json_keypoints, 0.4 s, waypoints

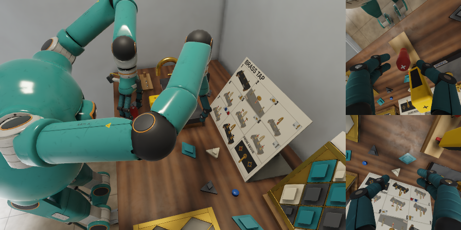R 525 -121 222, 0 0 -100, -38 93 0, 59, tips 0 -39 146, 12 37 146, -12 37 146. L 324 -17 187, -2 -1 -100, 58 82 -2, 56, tips 0 37 145, 12 -36 146, -12 -36 146. Base. Camera 342 -656 692, 15 74 -65, 98 -21 -2
{"right": {"points": [524.7, -121.4, 341.9, 539.6, -157.6, 221.8, 509.7, -84.7, 222.0], "thumb": [0.0, -38.9, 145.7], "index": [11.5, 37.1, 146.3], "middle": [-11.5, 36.9, 146.1]}, "left": {"points": [326.9, -15.7, 306.8, 346.1, 14.1, 186.0, 302.3, -47.8, 187.6], "thumb": [0.0, 37.1, 145.4], "index": [11.5, -35.9, 146.3], "middle": [-11.5, -35.8, 146.4]}, "base": [0.0, 0.0, 0.000]}

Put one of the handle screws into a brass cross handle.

{"right": {"points": [524.8, -121.3, 342.0, 539.7, -157.6, 221.9, 509.7, -84.4, 222.1], "index": [11.5, 36.8, 146.4], "middle": [-11.5, 36.8, 146.2]}, "left": {"points": [325.8, -15.8, 276.4, 343.3, 11.0, 155.7, 303.2, -45.3, 157.2], "thumb": [0.0, 33.7, 144.9], "index": [11.5, -33.5, 146.4], "middle": [-11.5, -33.3, 146.5]}, "base": [0.0, -0.1, 0.001]}
